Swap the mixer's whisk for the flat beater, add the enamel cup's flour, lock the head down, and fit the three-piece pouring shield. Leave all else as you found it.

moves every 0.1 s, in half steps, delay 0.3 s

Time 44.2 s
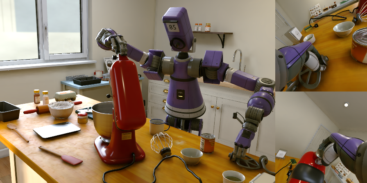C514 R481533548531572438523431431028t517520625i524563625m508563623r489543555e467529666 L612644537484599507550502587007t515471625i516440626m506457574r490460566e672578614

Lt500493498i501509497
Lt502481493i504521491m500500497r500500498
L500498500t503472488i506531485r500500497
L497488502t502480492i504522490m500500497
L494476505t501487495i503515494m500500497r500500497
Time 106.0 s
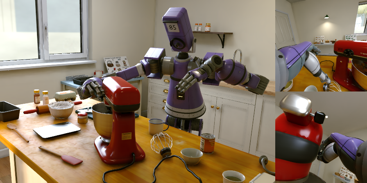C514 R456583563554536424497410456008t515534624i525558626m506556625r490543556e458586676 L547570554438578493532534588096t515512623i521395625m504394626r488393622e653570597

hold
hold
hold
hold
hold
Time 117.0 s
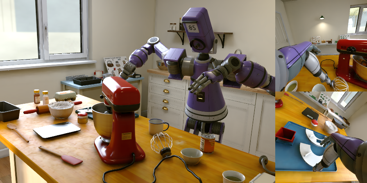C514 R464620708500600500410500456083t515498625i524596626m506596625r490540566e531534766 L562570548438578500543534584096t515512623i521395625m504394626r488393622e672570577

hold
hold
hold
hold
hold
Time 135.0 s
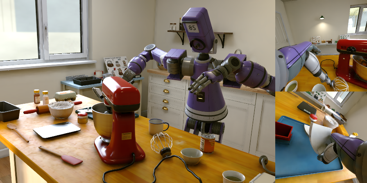C514 R462632707499600500406499465006t515534623i524555624m506556621r490543555e526547768 L562570548438578500543534584096t515512623i521395625m504394626r488393622e672570577

hold
Ri500498499
hold
hold
hold
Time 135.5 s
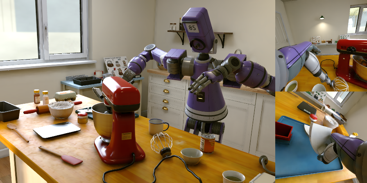C514 R462632707499600500406499465007t515534623i523556624m506556621r490543555e526547768 L562570548438578500543534584096t515512623i521395625m504394626r488393622e672570577

Ri500500501
hold
hold
Ri500498499
hold
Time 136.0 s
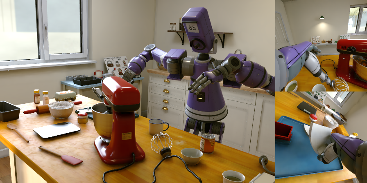C514 R462632707499600500406499465007t515534623i523556624m506556621r490543555e526547768 L562570548438578500543534584096t515512623i521395625m504394626r488393622e672570577

hold
hold
hold
hold
hold
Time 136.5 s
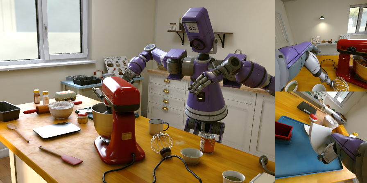C514 R462632707499600500406499465006t515534623i523555624m506556621r490543555e526547768 L562570548438578500543534584096t515512623i521395625m504394626r488393622e672570577

hold
hold
hold
hold
hold
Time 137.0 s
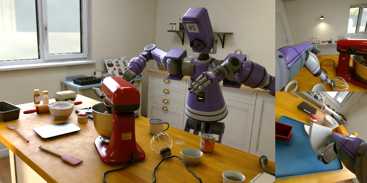C514 R462632707499600500406499465006t515534623i523555624m506556621r490543555e526547768 L562570548438578500543534584096t515512623i521395625m504394626r488393622e672570577

hold
hold
hold
hold
hold
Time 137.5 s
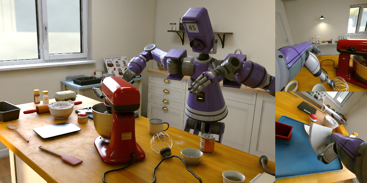C514 R462632707499600500406499465006t515534623i523555624m506556621r490543555e526547768 L562570548438578500543534584096t515512623i521395625m504394626r488393622e672570577

hold
hold
hold
hold
hold
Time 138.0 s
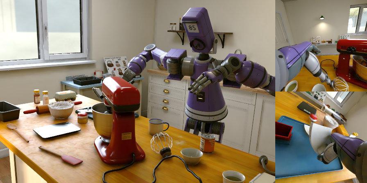C514 R462632707499600500406499465006t515534623i523555624m506556621r490543555e526547768 L562570548438578500543534584096t515512623i521395625m504394626r488393622e672570577

hold
hold
hold
hold
hold
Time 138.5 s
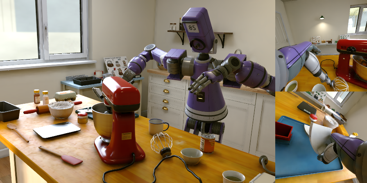C514 R462632707499600500406499465006t515534623i523555624m506556621r490543555e526547768 L562570548438578500543534584096t515512623i521395625m504394626r488393622e672570577

Rt503523491
hold
hold
hold
hold
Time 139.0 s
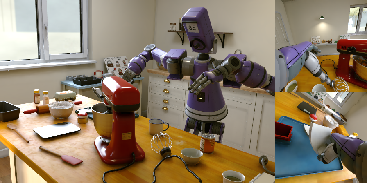C514 R462632707499600500406499465006t515534623i523555624m506556621r490543555e526547768 L562570548438578500543534584096t515512623i521395625m504394626r488393622e672570577

hold
hold
hold
hold
hold
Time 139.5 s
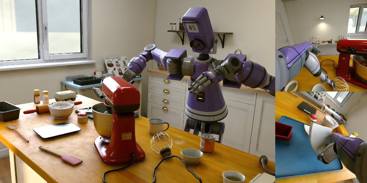C514 R462632707499600500406499465007t515534623i523555624m506556621r490543555e526547768 L562570548438578500543534584096t515512623i521395625m504394626r488393622e672570577

hold
hold
hold
hold
hold
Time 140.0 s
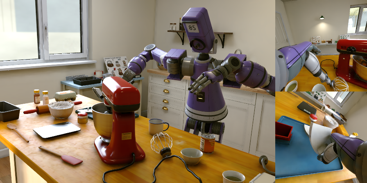C514 R462632707499600500406499465007t515534623i523555624m506556621r490543555e526547768 L562570548438578500543534584096t515512623i521395625m504394626r488393622e672570577

hold
hold
hold
hold
hold
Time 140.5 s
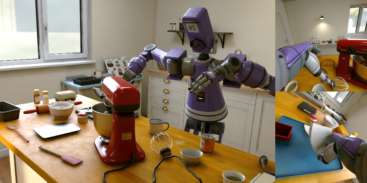C514 R462632707499600500406499465007t515534623i523555624m506556621r490543555e526547768 L562570548438578500543534584096t515512623i521395625m504394626r488393622e672570577

hold
hold
hold
hold
hold
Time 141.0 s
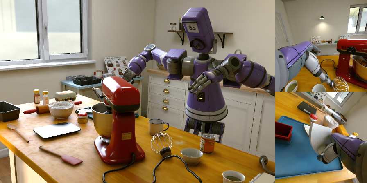C514 R462632707499600500406499465007t515534623i523555624m506556621r490543555e526547768 L562570548438578500543534584096t515512623i521395625m504394626r488393622e672570577

hold
hold
hold
hold
hold
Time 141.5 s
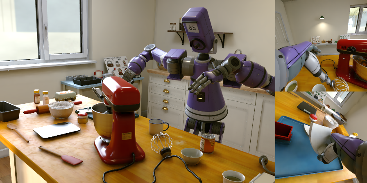C514 R462632707499600500406499465007t515534623i523555624m506556621r490543555e526547768 L562570548438578500543534584096t515512623i521395625m504394626r488393622e672570577

hold
hold
hold
hold
hold
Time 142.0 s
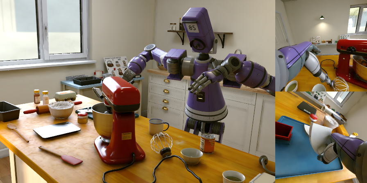C514 R462632707499600500406499465007t515534623i523555624m506556621r490543555e526547768 L562570548438578500543534584096t515512623i521395625m504394626r488393622e672570577

hold
hold
hold
hold
hold
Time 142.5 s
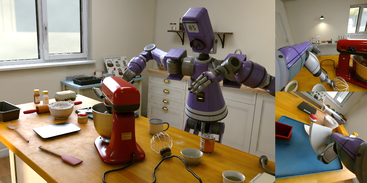C514 R462632707499600500406499465007t515534623i523555624m506556621r490543555e526547768 L562570548438578500543534584096t515512623i521395625m504394626r488393622e672570577

hold
hold
hold
R512516506501510502500
R524532509501518502500
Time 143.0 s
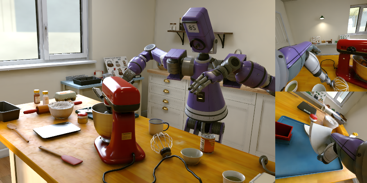C514 R462632707499600500406499465007t515534623i523555624m506556621r490543555e526547768 L562570548438578500543534584096t515512623i521395625m504394626r488393622e672570577

R527536510500520500500
R523534508500518500500
R516530505500512500500
R511526502500506500500
R506522501
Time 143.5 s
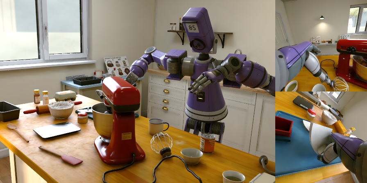C514 R466638709499600500403499476006t515534623i523555624m506556621r490543555e527552770 L562570548438578500543534584096t515512623i521395625m504394626r488393622e672570577

R500518500t502517494m499487493
R496512501t501506499m499495498
R494504499t500499500i500501500m500501500
R492500499i500502500
R490498497500498500500t500501499i500501500
